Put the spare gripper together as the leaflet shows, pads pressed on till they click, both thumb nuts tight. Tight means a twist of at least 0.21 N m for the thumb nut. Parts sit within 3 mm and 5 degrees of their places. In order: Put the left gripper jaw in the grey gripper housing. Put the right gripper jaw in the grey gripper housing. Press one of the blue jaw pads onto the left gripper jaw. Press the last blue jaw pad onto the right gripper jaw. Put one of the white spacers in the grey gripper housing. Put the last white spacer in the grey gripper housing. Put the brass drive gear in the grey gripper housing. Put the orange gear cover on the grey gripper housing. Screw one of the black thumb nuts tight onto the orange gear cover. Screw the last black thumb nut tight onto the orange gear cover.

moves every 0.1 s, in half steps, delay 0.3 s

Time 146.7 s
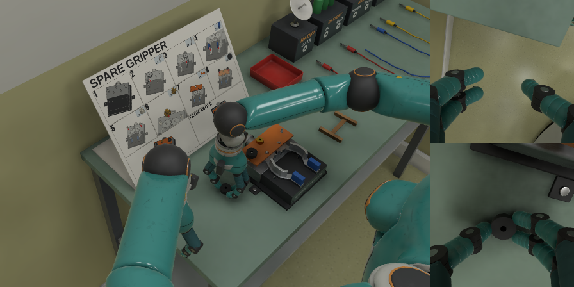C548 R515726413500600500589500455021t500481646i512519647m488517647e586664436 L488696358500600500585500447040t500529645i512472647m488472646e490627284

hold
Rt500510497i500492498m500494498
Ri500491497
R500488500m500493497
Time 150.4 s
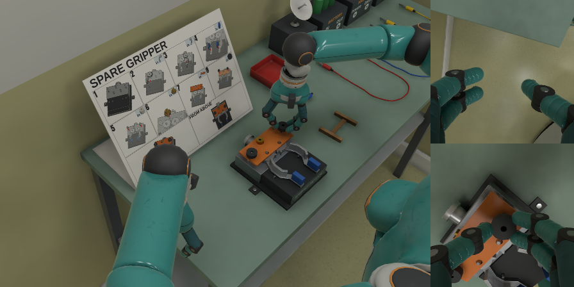C548 R550707449499600501600501497018t500482645i512518647m488515646e623655465 L488696358500600500585500447040t500529645i512472647m488472646e490627284

R500510506
R499514501
R500510500
hold
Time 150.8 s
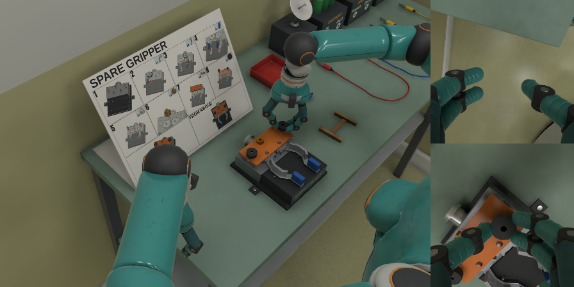C548 R550707450498600501600502497018t500482645i512518647m488515646e624655466 L488696358500600500585500447040t500529645i512472647m488472646e490627284

hold
R500504500499504499500
R497506500499506496500
R497504500499512496500
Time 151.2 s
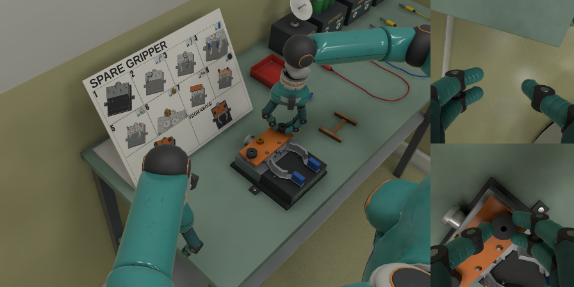C548 R550709450498600501600502497018t500482645i512518647m488515646e624656466 L488696358500600500585500447040t500529645i512472647m488472646e490627284

R500502500500520500500
R499502501499536501500e501498501
R499502501500554500500
R499502501500580500500
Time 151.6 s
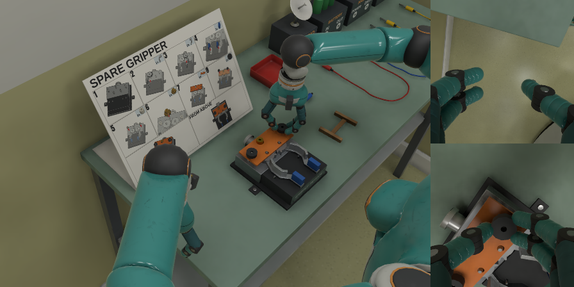C548 R550709450500600500600500492018t500482645i512518647m488515646e623656465 L488696358500600500585500447040t500529645i512472647m488472646e490627284

R499502501500604500500
R499502501500616500500
R500502503500620500500
R500502503500620500500
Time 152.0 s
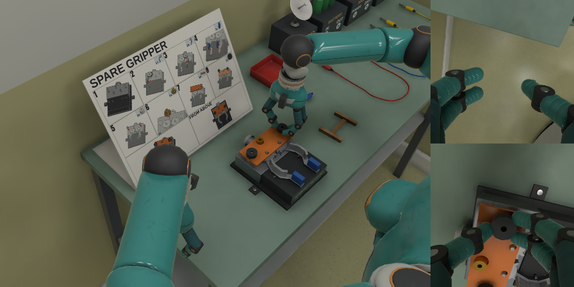C548 R550709450500600500583500444018t500482645i512518647m488515646e623657465 L488696358500600500585500447040t500529645i512472647m488472646e490627284

R501500501500618500500
R501500501500618500500e503508500
R501500501500618500500
R501502501500620500500
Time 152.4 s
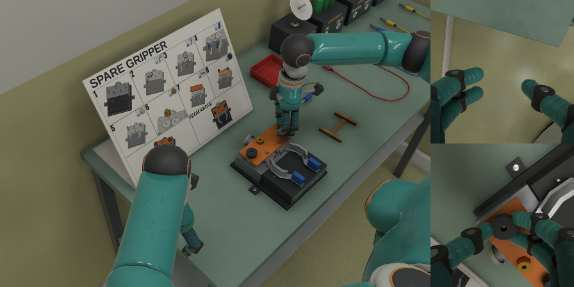C548 R550709451500600500509500400018t500482645i512518647m488515646e623660464 L488696358500600500585500447040t500529645i512472647m488472646e490627284

R503502500500618500500
R501502499500618500500
R503502497500620500500
R503500497500618500500
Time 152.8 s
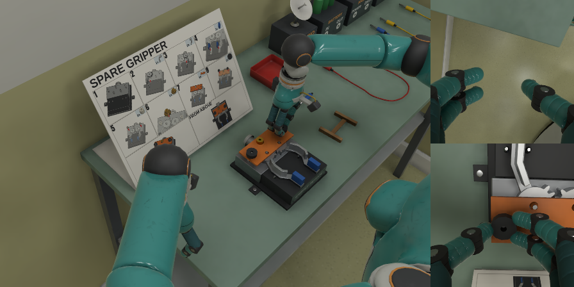C548 R550710451500600500436500423018t500482645i512518647m488515646e623662464 L488696358500600500585500447040t500529645i512472647m488472646e490627284

R501500496500618500500e501494501
R500502497500618500500e501486504
R500502497500618500500e503482506
R500502497499620501500
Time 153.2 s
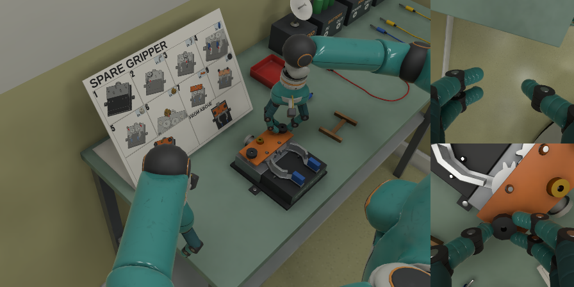C548 R551710451500600500401500512018t500482645i512518647m488515646e623666463 L488696358500600500585500447040t500529645i512472647m488472646e490627284

R499500496499620501500e499504499
R499500496499618499500
R497502497499620499500e497492500
R499502499500618500500
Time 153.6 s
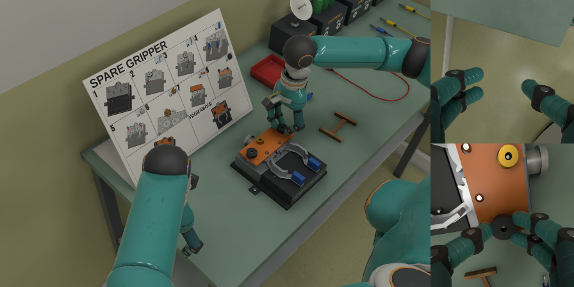C548 R551710450499600500447499585018t500482645i512518647m488515646e624663464 L488696358500600500585500447040t500529645i512472647m488472646e490627284

R499500499500618500500
R497502500500620500500e496514496
R496502499500612500500
R499500499500570500500
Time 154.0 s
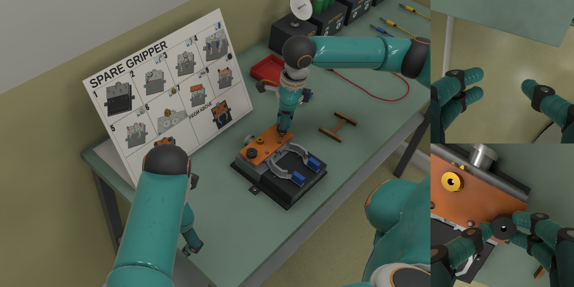C548 R551710450500600500533500595018t500482645i512518647m488515646e623663464 L488696358500600500585500447040t500529645i512472647m488472646e490627284

hold
hold
R499502499500500500500
hold
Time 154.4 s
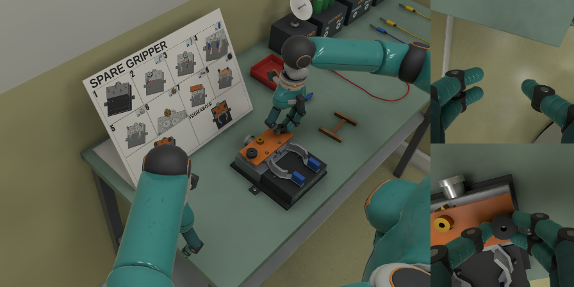C548 R550710450500600500583500556018t500482645i512518647m488515646e622666463 L488696358500600500585500447040t500529645i512472647m488472646e490627284

Rt500509497i500490497m500493498
R499500499500496500500t500503499i500497499m500498499
R499498499500492500500t500499500i500501500m500501500
R499498499500486500500t500498500i500502500m500502500
R499498501499472501500t500497500i500503500m500503500
R499498501499438501500t500496500i500503500m500504500
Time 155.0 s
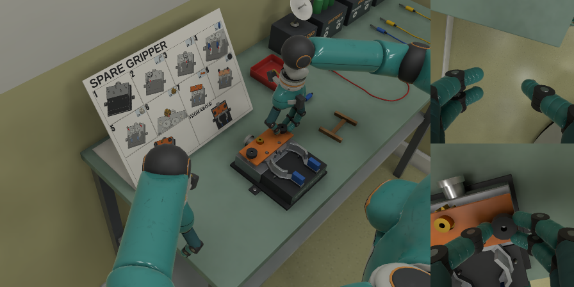C548 R550710450500600500582500557019t500482645i512519647m488516646e622666463 L488696358500600500585500447040t500529645i512472647m488472646e490627284

R499500501500404500500t500494500i500505500m500508500
R501500501500390500500i500503500m500508500
R501500501500386500500e504480507
R503500500500384500500m500501500
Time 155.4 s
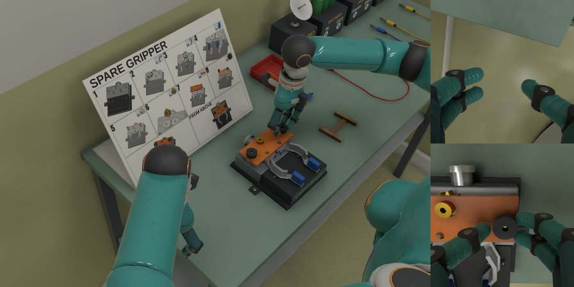C548 R550709450500600500565501576025t500479645i512523647m488520647e622665463 L488696358500600500585500447040t500529645i512472647m488472646e490627284

R504500501501384501500t500499500
R501500501500386500500
R501500501500386500500m500499500
R501500501500386500500
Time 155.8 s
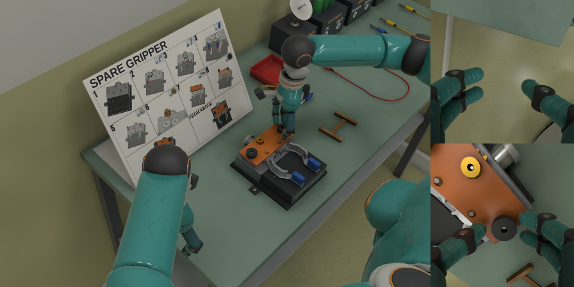C548 R551709450500600500476500597035t500474645i512526647m488526647e623661464 L488696358500600500585500447040t500529645i512472647m488472646e490627284

R501500501500386500500e504484504
R501500501500386500500
R501498501500386500500
R500500503500386500500
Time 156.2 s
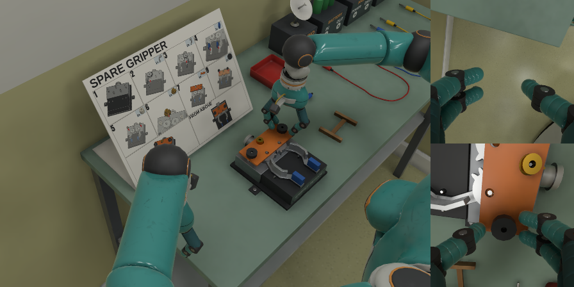C548 R551709450500600500411500545035t500474645i512526647m488525647e624659465 L488696358500600500585500447040t500529645i512472647m488472646e490627284

R499500501500384500500
R499500501500386500500
R499500501500386500500
R499500501500384500500e499486501
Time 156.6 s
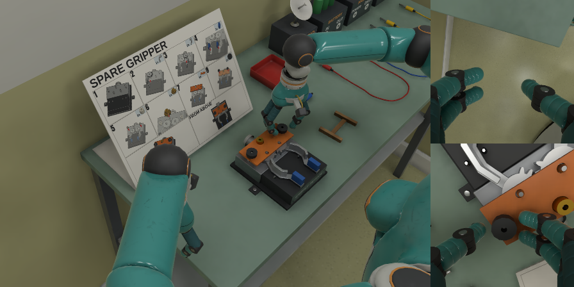C548 R551709450500600500408500461035t500474645i512526647m488525647e624657466 L488696358500600500585500447040t500529645i512472647m488472646e490627284

R497500500500384500500
R497500500500386500500
R499502499500386500500
R499500499501384501500
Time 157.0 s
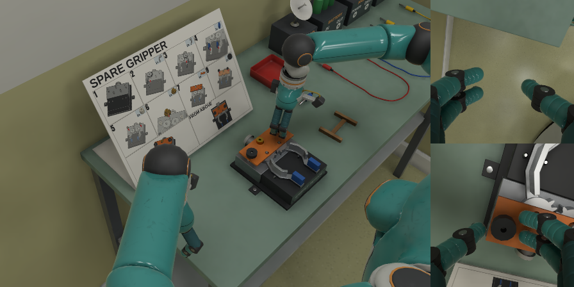C548 R551709451500600500459500409035t500474645i512526647m488525647e624655466 L488696358500600500585500447040t500529645i512472647m488472646e490627284

R499500499501384501500
R499500499500386500500
R499500499500386500500e496488501
R499500499500386500500
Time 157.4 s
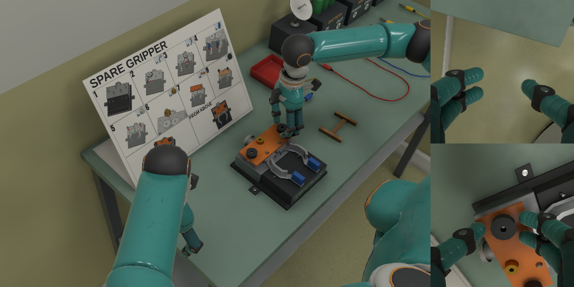C548 R550709451500600500553500415035t500474645i512526647m488525647e624653466 L488696358500600500585500447040t500529645i512472647m488472646e490627284

R499500499500394500500
R499500499500432500500
hold
R500500500
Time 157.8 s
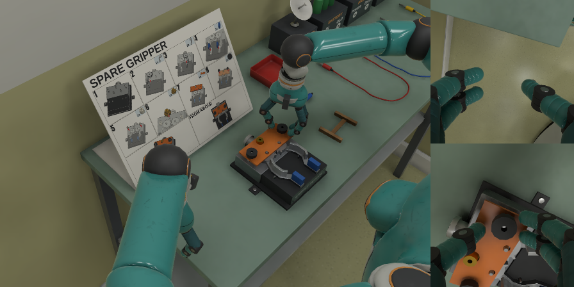C548 R550709450500600500599500483035t500474645i512526647m488525647e623652466 L488696358500600500585500447040t500529645i512472647m488472646e490627284

hold
Rt500504500i500495500m500496500
R500500500500502500500t500505500i500494500m500495500
R500500500500506500500t500505500i500494500m500495500
R500500500500508500500t500505500i500494499m500495500
R500500500500512500500t500505500i500498499m500495500
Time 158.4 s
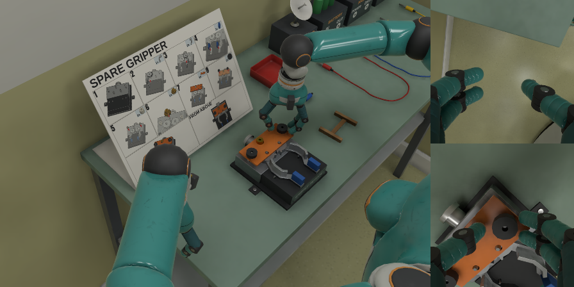C548 R550709450500600500600500503035t500474645i512525647m488525647e623651466 L488696358500600500585500447040t500529645i512472647m488472646e490627284

R500500500500524500500t500505500m500495500
R500500500500542500500t500502500m500498500
R500500500500572500500t500504499i500495499m500497499
R501500501500598500500t500508497i500492498m500494498e500500500
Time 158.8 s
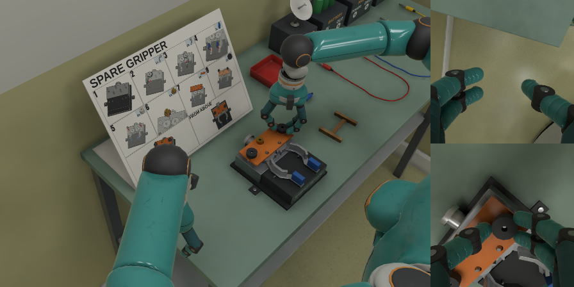C548 R550709450500600500600500497021t500481646i512520647m488519647e623652466 L488696358500600500585500447040t500529645i512472647m488472646e490627284

R501500501500610500500t500509496i500491497m500493497
R501500501500614500500t500510496m500493498
R500500500500612500500t500511496i500491498m500492498
R501500499500612500500t500512495i500490497m500492497
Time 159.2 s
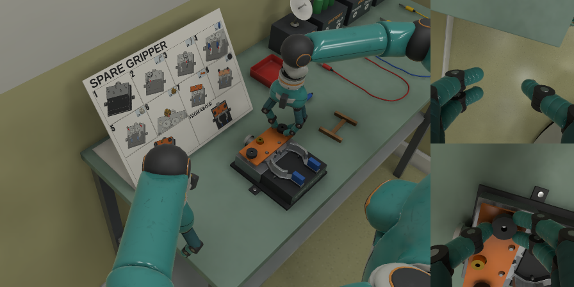C548 R550709450500600500586500449019t500482646i512519647m488517647e623652466 L488696358500600500585500447040t500529645i512472647m488472646e490627284

R501500499500614500500t500511496i500491498
R501500499499614499500t500512495i500491497e500502500
R501500499500612500500t500514495i500490497m500492497
R501500499500614500500
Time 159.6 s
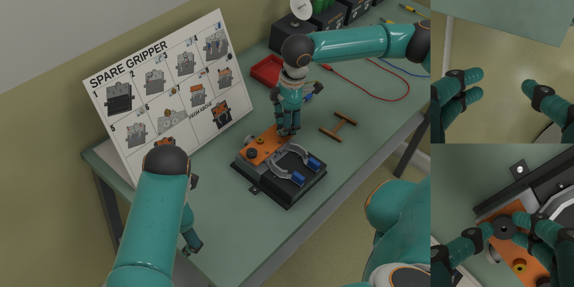C548 R550710451500600500518500402018t500482645i512518647m488516646e624654466 L488696358500600500585500447040t500529645i512472647m488472646e490627284

R503500497499614501500
R501500496499614501500
R501500496500614500500
R500500497499612499500e499504499
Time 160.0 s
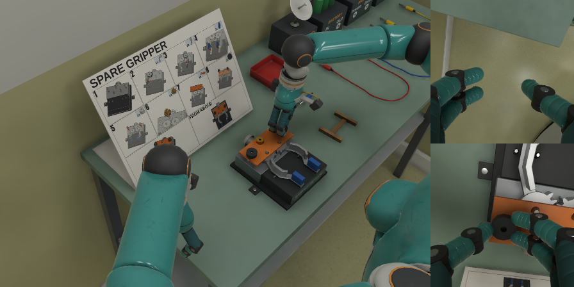C548 R551710451500600500438500422017t500482645i512517647m488516646e624655466 L488696358500600500585500447040t500529645i512472647m488472646e490627284

R500500497499612499500
R500500497500614500500
R499500496500614500500
R497500497500612500500
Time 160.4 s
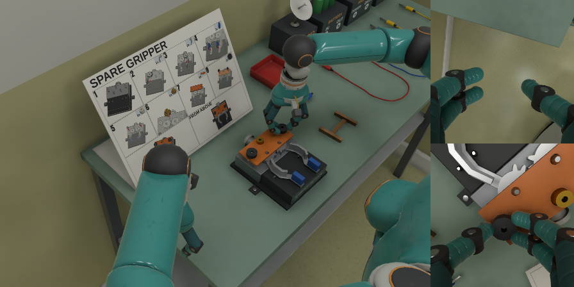C548 R551710450500600500400500495017t500483645i512518647m488516646e624657465 L488696358500600500585500447040t500529645i512472647m488472646e490627284

R497500497500612500500
R496500499500614500500e497508497
R496500499500614500500
R496500499500612500500
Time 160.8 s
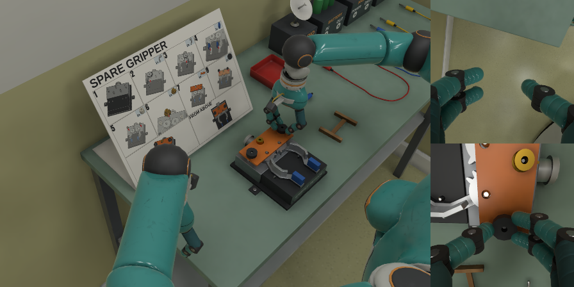C548 R551710450500600500430500572017t500483645i512518647m488517646e624660465 L488696358500600500585500447040t500529645i512472647m488472646e490627284

R497500500500614500500
R496500501500614500500
R496500501500614500500
R497500503500606500500e499510496
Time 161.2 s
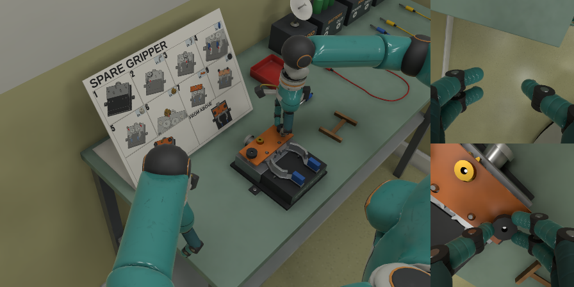C548 R551710450500600500497500600017t500483645i512518647m488517646e623662464 L488696358500600500585500447040t500529645i512472647m488472646e490627284

R499500501500566500500
R499500501500524500500
Rt500511496i500491497m500492498
Rt500509496i500492497m500493498
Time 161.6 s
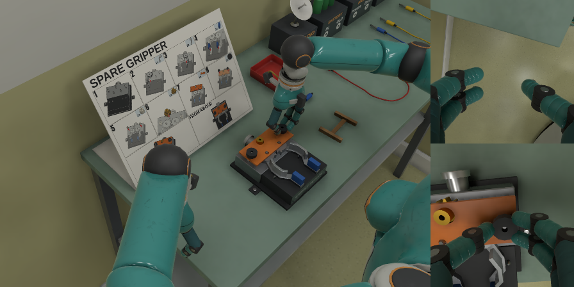C548 R550710450500600500579500561017t500483645i512518647m488517646e622666463 L488696358500600500585500447040t500529645i512472647m488472646e490627284

Rt500507497i500494498m500495498
R500500500500498500500t500502499i500498499m500498499
R500498500500494500500t500499500i500501500m500501500
R500498500500484500500t500498500i500502500m500502500
R500500500501472501500t500497500i500503500m500503500
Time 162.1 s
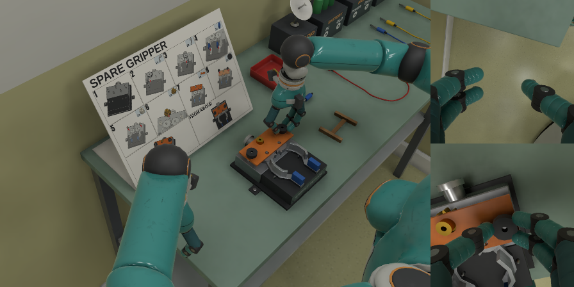C548 R550710450500600500585500553018t500483645i512518647m488517646e622666463 L488696358500600500585500447040t500529645i512472647m488472646e490627284

R500500500501438501500t500496500i500504500m500504500
R501502499500404500500t500493500i500505500m500507500
R501500499500388500500m500507500
R503500500500384500500i500502500m500503500
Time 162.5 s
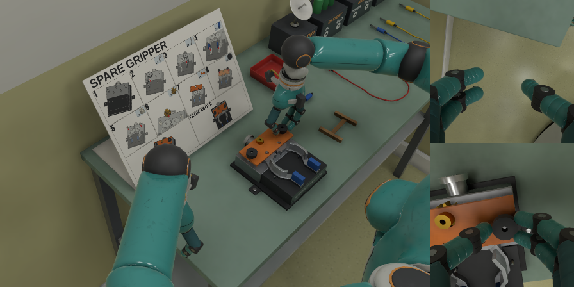C548 R550710450499600500574500567024t500480645i512521647m488520647e622665463 L488696358500600500585500447040t500529645i512472647m488472646e490627284

R503498500500384500500e503480506
R503500500500384500500m500499500
R501500501500384500500
R501500501500386500500
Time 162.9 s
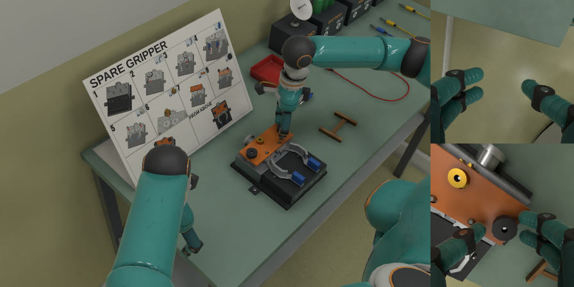C548 R550710450500600500500500600035t500474646i512525647m488526647e623663464 L488696358500600500585500447040t500529645i512472647m488472646e490627284

R501498501500386500500
R501500501500386500500
R501502501500384500500e501484504
R499500501500384500500
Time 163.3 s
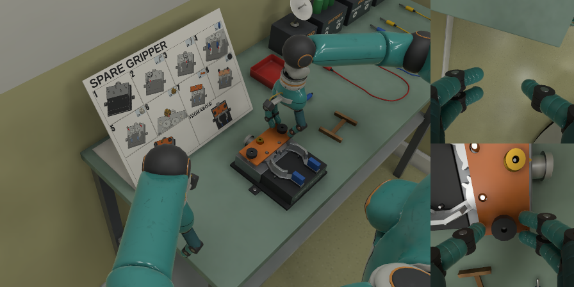C548 R551709450500600500424500565035t500474646i512525647m488525647e624660465 L488696358500600500585500447040t500529645i512472647m488472646e490627284

R499500501500386500500
R500500503500386500500
R500500503500384500500
R499500501500384500500
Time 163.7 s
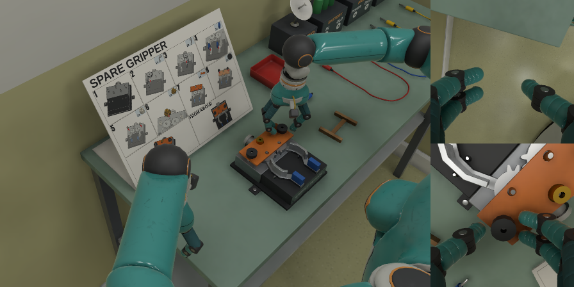C548 R551710450500600500401500484035t500474646i512525647m488525647e624657465 L488696358500600500585500447040t500529645i512472647m488472646e490627284

R499500501500386500500
R499498501500386500500e500486503
R497498500500384500500
R497500500500384500500
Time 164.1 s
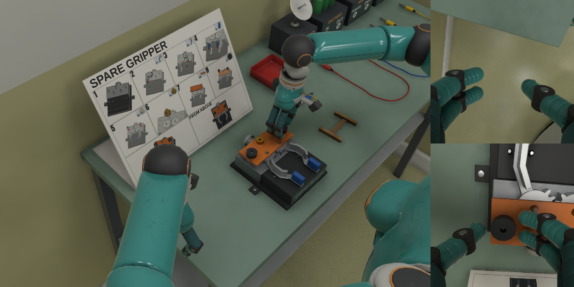C548 R551710451500600500449500414035t500474646i512525647m488525647e624656466 L488696358500600500585500447040t500529645i512472647m488472646e490627284

R499500499500384500500
R499500499500384500500
R499500499500384500500
R499502499500384500500e500488500
